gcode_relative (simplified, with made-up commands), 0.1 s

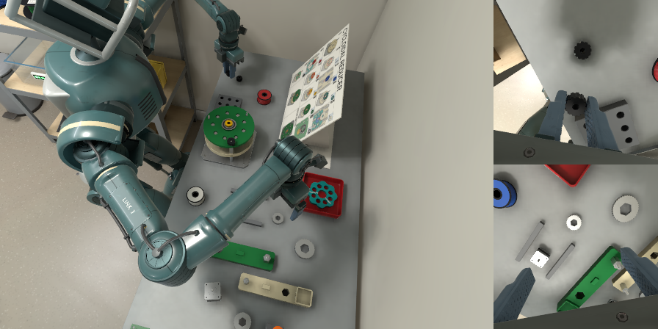R 462 -319 181, 0 0 -100, 54 -84 0, 106. L 363 261 76, 0 0 -100, 60 -80 0, 24. Base. Camera 330 -622 883, 7 50 -86, 100 -8 3

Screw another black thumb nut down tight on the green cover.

T2 G91 G1 X-2.2 Y-6.3 Z7.5 A0.0 B0.0 C4.3 S16.9
